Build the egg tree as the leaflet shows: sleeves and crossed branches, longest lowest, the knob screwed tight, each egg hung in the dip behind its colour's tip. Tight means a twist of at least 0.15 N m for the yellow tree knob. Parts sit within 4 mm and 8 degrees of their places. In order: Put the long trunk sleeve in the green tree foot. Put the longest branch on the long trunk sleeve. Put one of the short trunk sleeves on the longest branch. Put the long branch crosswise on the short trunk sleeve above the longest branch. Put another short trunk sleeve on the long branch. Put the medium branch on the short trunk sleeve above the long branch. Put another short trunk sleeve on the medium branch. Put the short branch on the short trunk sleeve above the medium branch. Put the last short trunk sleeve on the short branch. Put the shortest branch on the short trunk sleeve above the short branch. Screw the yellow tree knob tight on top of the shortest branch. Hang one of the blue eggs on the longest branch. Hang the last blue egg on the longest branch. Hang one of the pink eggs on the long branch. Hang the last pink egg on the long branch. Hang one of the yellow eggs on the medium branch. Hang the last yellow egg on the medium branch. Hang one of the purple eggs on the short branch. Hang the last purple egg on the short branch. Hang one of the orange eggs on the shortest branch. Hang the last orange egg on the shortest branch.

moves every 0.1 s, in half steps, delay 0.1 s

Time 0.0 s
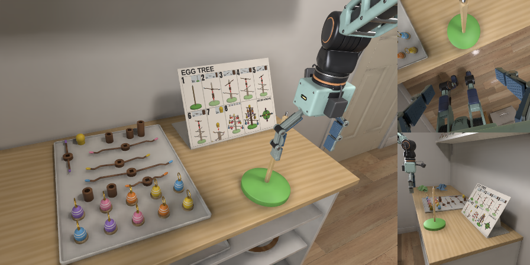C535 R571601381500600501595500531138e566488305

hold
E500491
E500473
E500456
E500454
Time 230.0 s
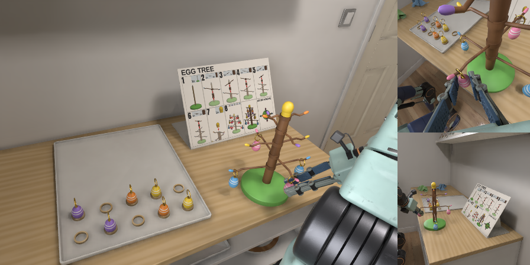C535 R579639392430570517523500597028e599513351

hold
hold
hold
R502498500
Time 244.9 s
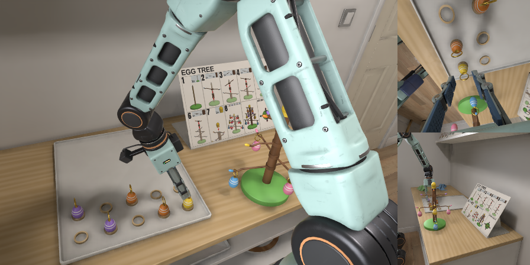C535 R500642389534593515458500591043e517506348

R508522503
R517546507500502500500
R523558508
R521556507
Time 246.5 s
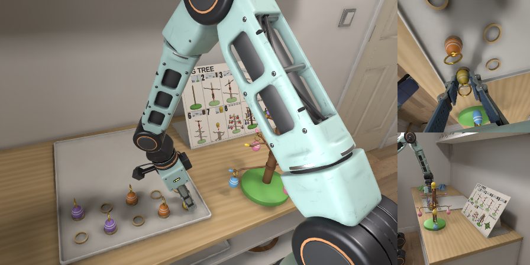C535 R506657392534593515460500591028e511515355

hold
hold
R502474500
R504446503
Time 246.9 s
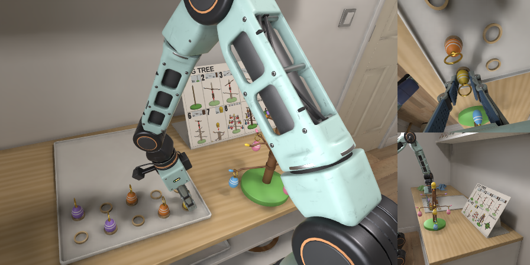C535 R506657392534593515459500591027e511515355

R517434507500502500500
R532436515498504500500
R553442524498506500500
R568444533500508500500
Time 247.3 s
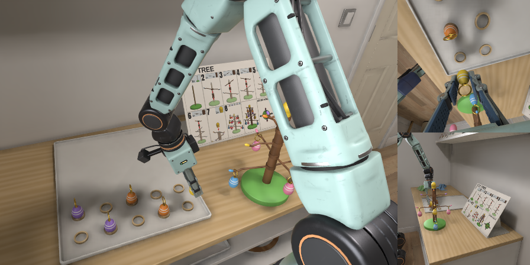C535 R511643394534593515461500592027e520506350

R576448536500508500500
R576448536500508498500
R574448533500508498500
R570452533500506498500
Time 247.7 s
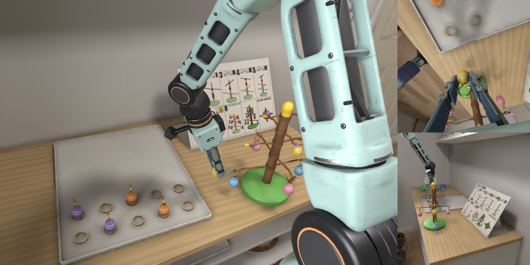C535 R527631401535593512467500594027e532499347

R557462527500506498500
R542472518
R521484509500502500500
R508496503
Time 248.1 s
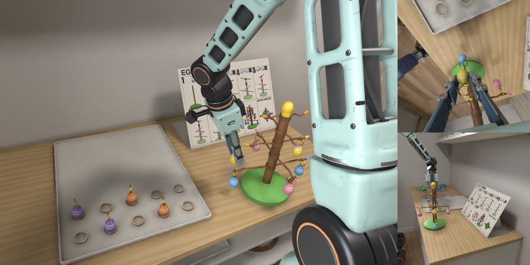C535 R537624406536593511470500595027e539496344

hold
R498500500500500498500
hold
hold
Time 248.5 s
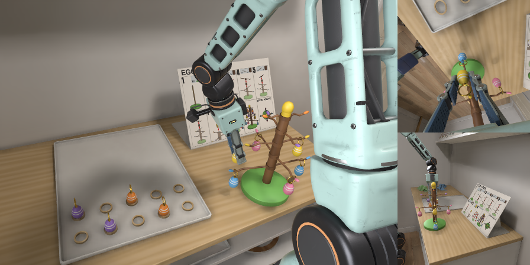C535 R538624406536593511470500595027e539495344

R516504513500502500500
R533508521
R541512522
R538514514
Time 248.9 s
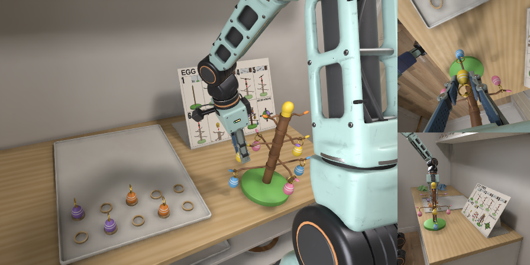C535 R542624408536593510471500596027e540496345

R531516509
R521514505
R510508503
hold
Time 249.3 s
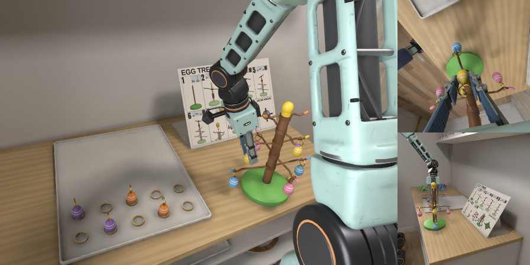C535 R549627411536593511471500596027e542497348

hold
R500504500500500500516
R500502500
hold
hold
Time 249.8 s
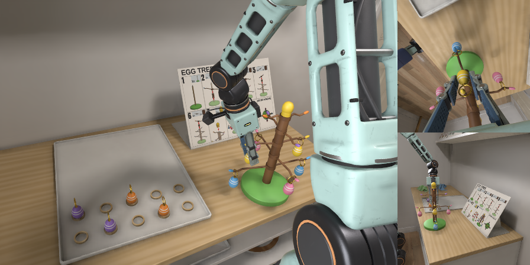C535 R549628411536593511471500596034e542498348

hold
R498498500
R496494499
R490478499
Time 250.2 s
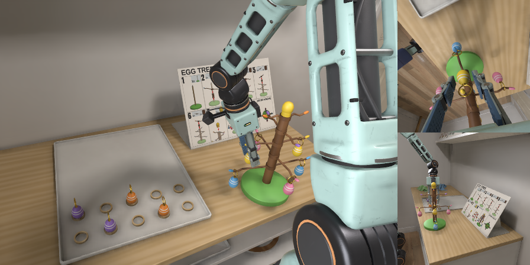C535 R549627411536593511471500596044e542497348

R483460495
R473452492
R463458488500500502500
R446482484497500506500
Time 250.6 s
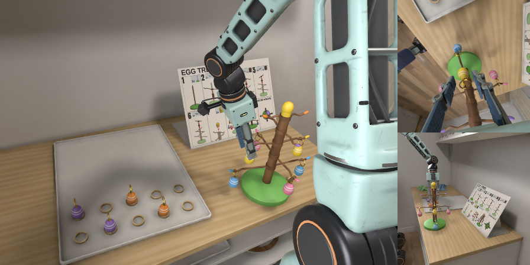C535 R544619409536593511471500596044e542495343

R426504479497498508500
R409518476497496508500
R397524472497496510500
R393526470497496510500
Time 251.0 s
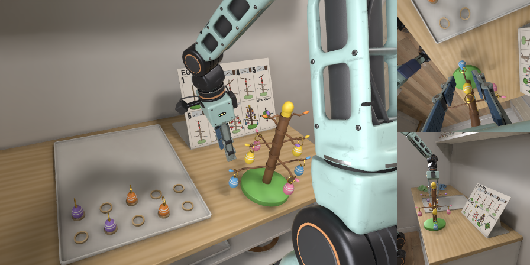C535 R527620405530595510469500595044e539495342

R393526472496496512500
R393524472496496512500
R393524470496496512500
R395524470496496512500
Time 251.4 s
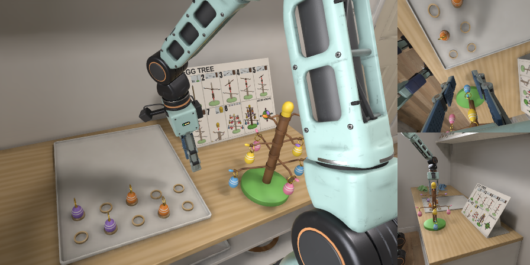C535 R504626399523597508466500594044e532498345

R393526470494496511500
R395524472494496511500
R395524472496496512500
R395524470496496512500
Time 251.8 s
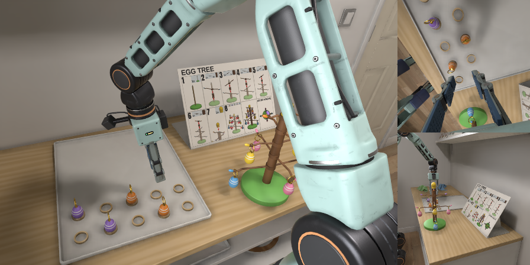C535 R480631393516599505464501593044e523504349

R393524470496496512500
R393524472496496512500
R395524472496496512500
R397524470496496512500
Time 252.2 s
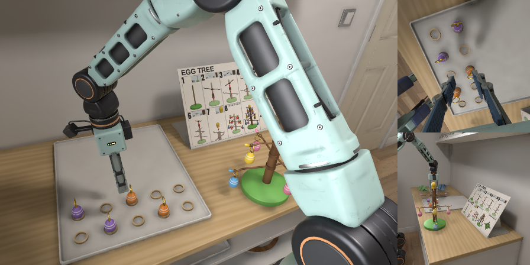C535 R457636387508600503461501592044e513511352

R403522473496496512500
R418518478497496510500
R440514483499498508500
R467508491
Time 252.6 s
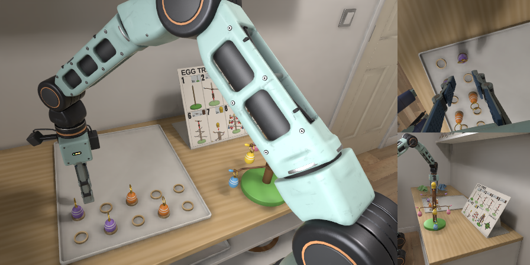C535 R439640382502600500458501591044e503520354

hold
R502500502500500502500
hold
R500504500
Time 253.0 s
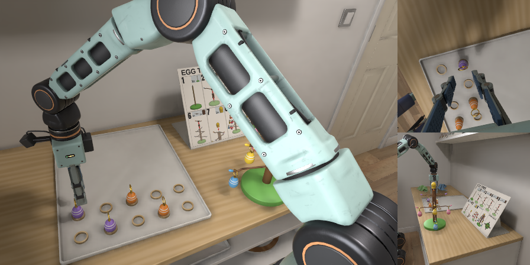C535 R434641381500600500458500591044e501522353

R494524497
R488546496
R486560496500502500500
R486560496
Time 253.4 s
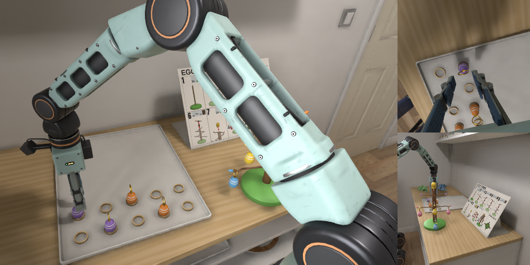C535 R433648380500600500458500591044e499525354

R488550496
R490538497
R496518499
hold
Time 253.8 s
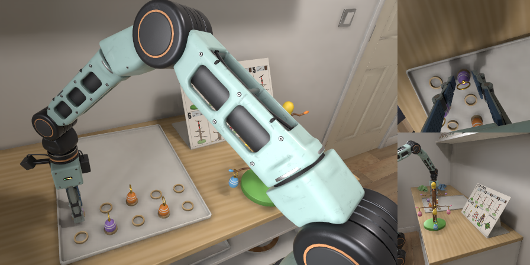C535 R431658379500600500459500591044e494532356

hold
R500500500
hold
R500500500500500500473
hold
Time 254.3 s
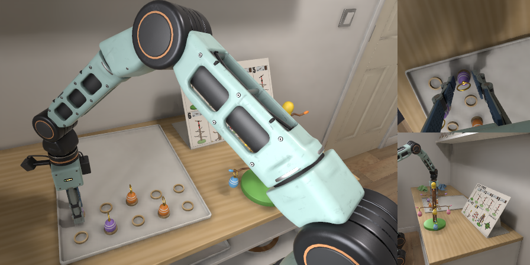C535 R431658379500600500459500591044e494533356

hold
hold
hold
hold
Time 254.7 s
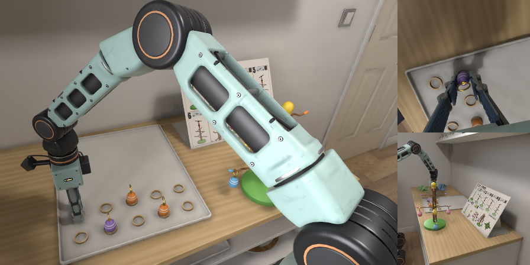C535 R431658379500600500459500591028e494533356

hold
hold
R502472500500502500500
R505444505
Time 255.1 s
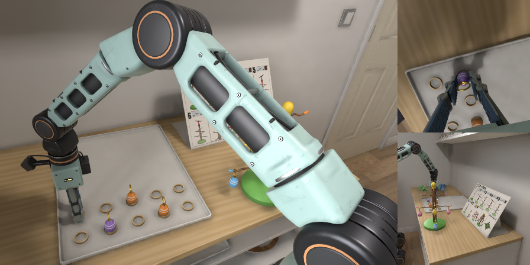C535 R431658379500600500459500591027e494533356

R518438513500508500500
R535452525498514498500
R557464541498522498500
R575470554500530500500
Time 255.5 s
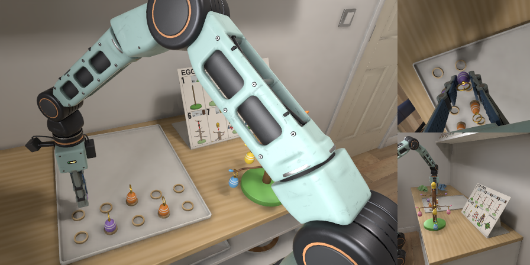C535 R436646383500600500466500594029e499525355

R584476559500534500500
R582476559498532500500
R584476559498532498500
R586476561500534498500
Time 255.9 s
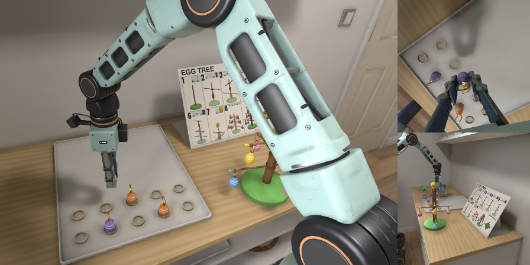C535 R454640396499600500491500600027e511517357

R584476561500534498500
R584476559500534500500
R586476561500534500500
R586476562500534498500
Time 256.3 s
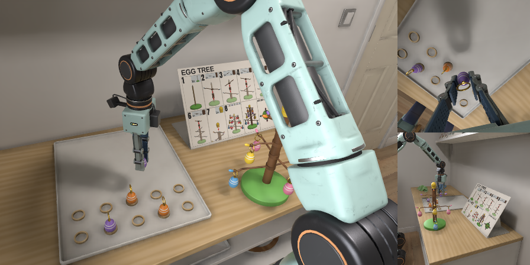C535 R473635409499600500516500599027e521512359

R586478561500534498500
R584476559500534500500
R586474560500534500500
R588474558500534498500
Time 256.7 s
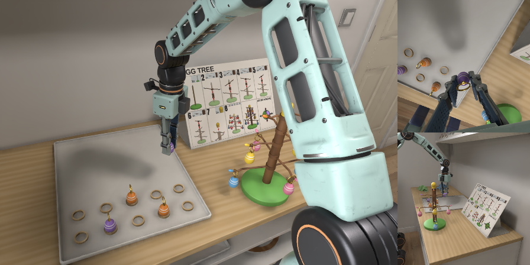C535 R492629422499600500541500591027e529510361

R591478552500534498500
R592478548500534500500
R596476545500536500500
R595476541500536498500
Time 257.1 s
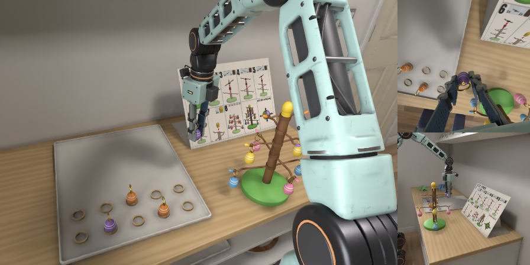C535 R512624433500600500563500577027e537509362

R598476533500534498500
R601476529500534500500
R602476523500536500500
R600478519500536498500
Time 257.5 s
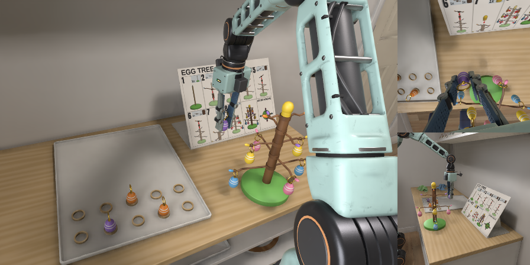C535 R534619440500600500582500558027e545508363

R601478513500534498500
R598478509500532500500
R582482504500526500500
R560488503500518498500
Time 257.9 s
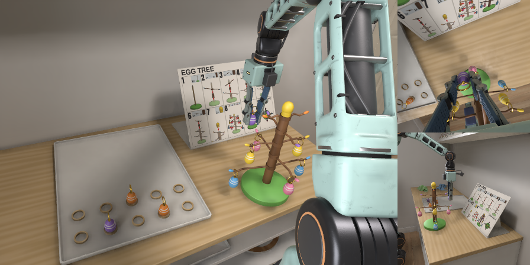C535 R556614442500600500594500535027e552507363

R530494502500510498500
hold
hold
hold
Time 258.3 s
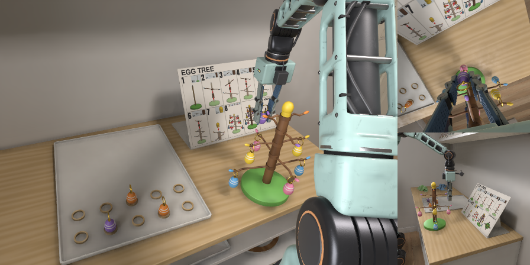C535 R561613442500600500596500529027e555507362

R505504481
R510506463
R512508459
R512512463
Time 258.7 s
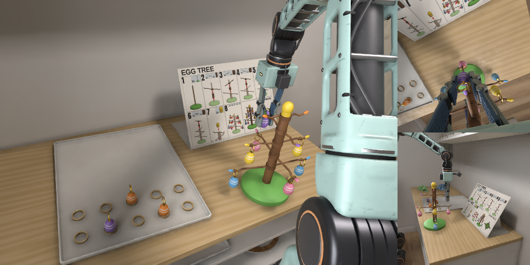C535 R563614437500600501596500529027e555505360

R510516473
R507514481
hold
R501502496
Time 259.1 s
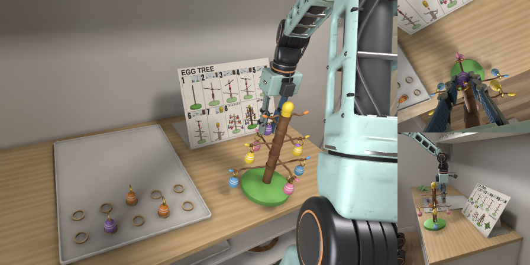C535 R565617432500600500596500529027e556503357

hold
hold
R500500502500500500516
hold
hold
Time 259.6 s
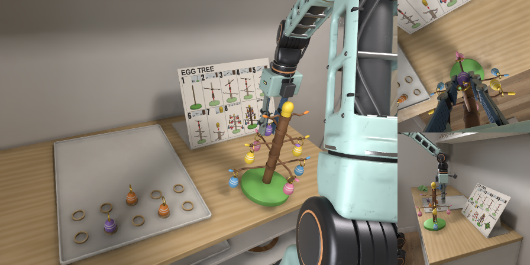C535 R565617432500600500596500529029e556502357

hold
hold
R500498500
R500492500
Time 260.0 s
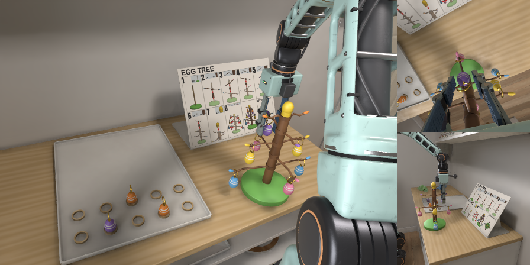C535 R565617432500600500596500529044e556503357

R500476500
R498456500
R494432497498500500500
R487420494496502499500
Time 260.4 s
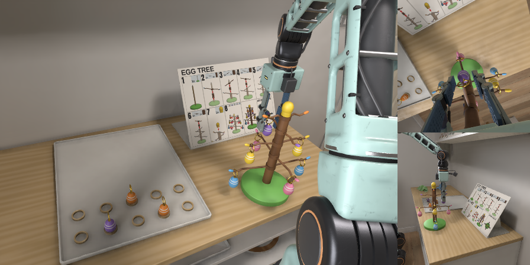C535 R564612432500600500596500529043e556501355

R472438486492506497500
R455466477486508496500
R432498469481512495500
R415520461477516494500
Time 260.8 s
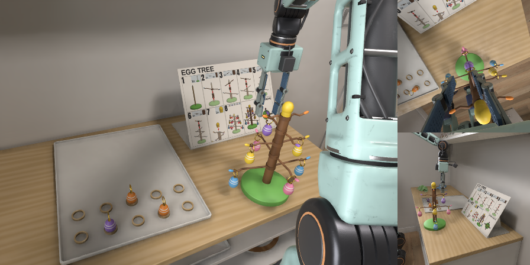C535 R558598429502600495597500526043e553498350

R406534455475516494500
R406538455472516496500
R406538455472518498500
R404538455474518498500
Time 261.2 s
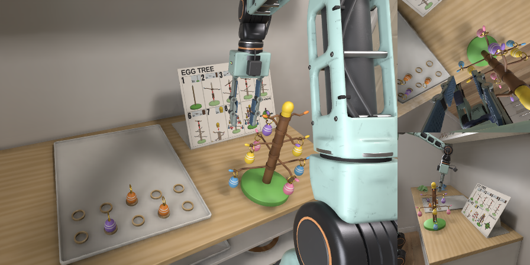C535 R539604420504597476599500514043e544503356

R406538455474516498500
R408538456474516500500
R407540458474518500500
R406542455473518502500
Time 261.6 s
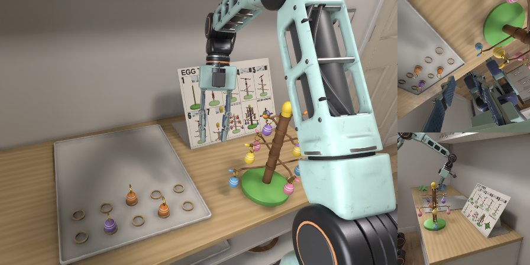C535 R518613410501590457600499501043e536511364

R408542456473516502500
R409542458473516504500
R407544458473518504500
R407546458475518506500
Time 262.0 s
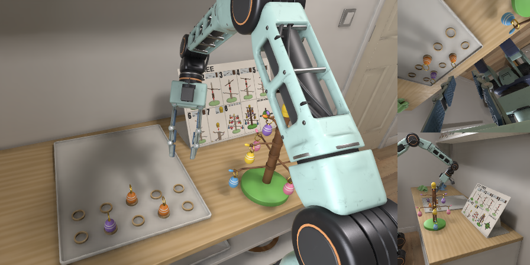C535 R500621402495581442600499490043e528523372

R407548458475518506500
R409550458475518506500
R411550460474518508500
R415546463476518509500
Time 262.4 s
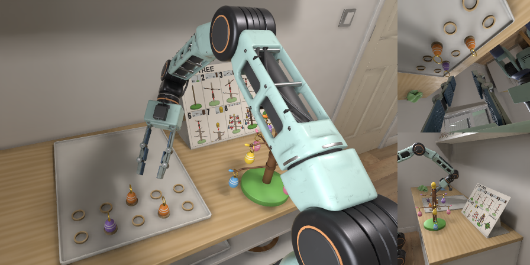C535 R477632392483566427597499476043e522537378

R432540469483516507500
R449530476487512506500
R473516490
R490506497
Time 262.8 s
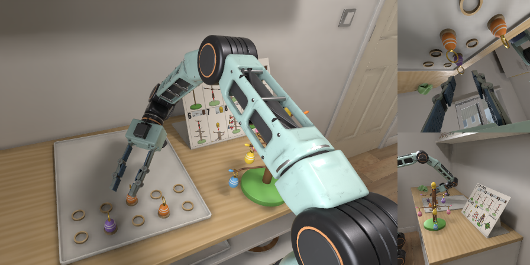C535 R462641385472554421594499466043e518550381

R500500502500502502500
hold
hold
R493522481
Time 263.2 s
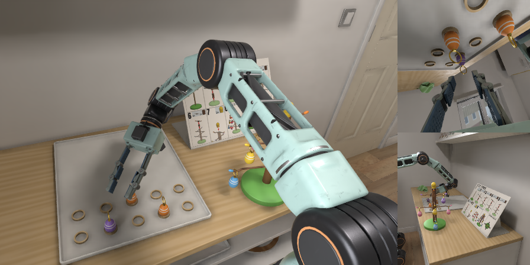C535 R461642385470552420594500465043e518552382

R486548461
R483560453500502500500
R485560453
R486552459
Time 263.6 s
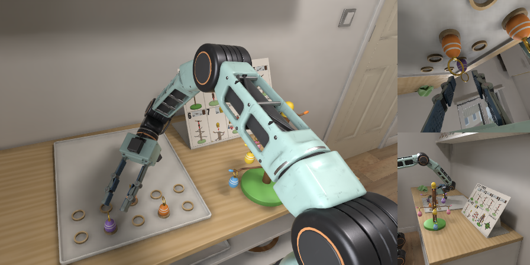C535 R458650378470552420593500464043e516554382

R488540472
R494522487
hold
hold
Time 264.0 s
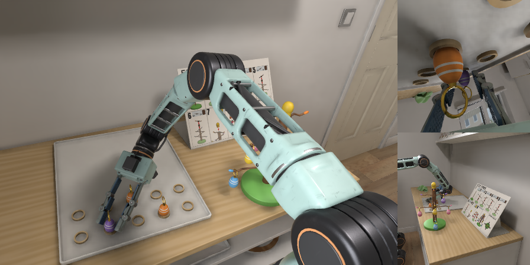C535 R456659372469552420593500464043e514558381

R502498500502500500473
hold
hold
hold
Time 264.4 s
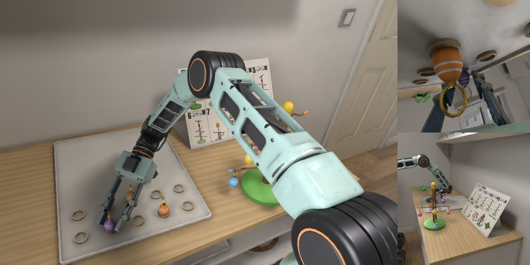C535 R456659372469553421593501464042e514557381

hold
hold
hold
hold
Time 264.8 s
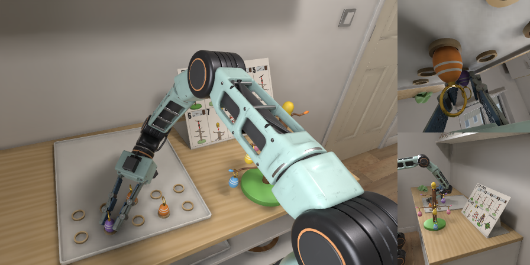C535 R456659372469553421593501464027e514557381

R500470500
R500438500
R504412499500502498500
R512402498498504498500
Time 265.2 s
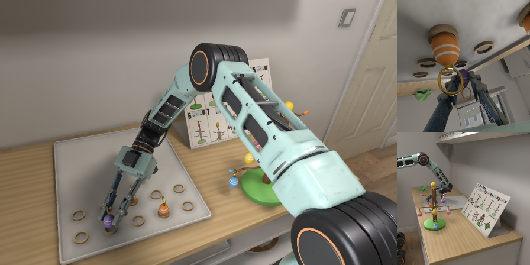C535 R456652372469553421593501464027e515551380

R533406495498510500500
R556418490498518502500
R577436485498526502500
R592454481498532500500
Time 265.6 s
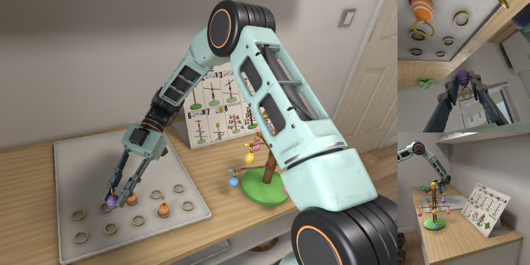C535 R463632371462553424590501455027e524531375

R598468480498534500500
R602474481498534500500
R602474481498534498500
R602474481498534498500
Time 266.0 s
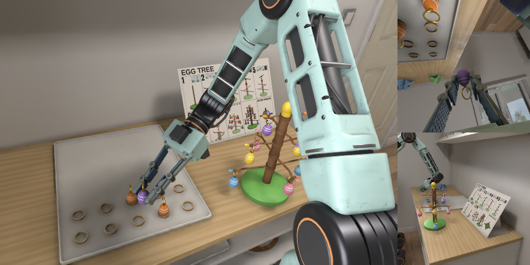C535 R484624366443553437575501434027e542513368

R600476481498532500500
R602476483498534500500
R602474483498534500500
R604474483500534500500
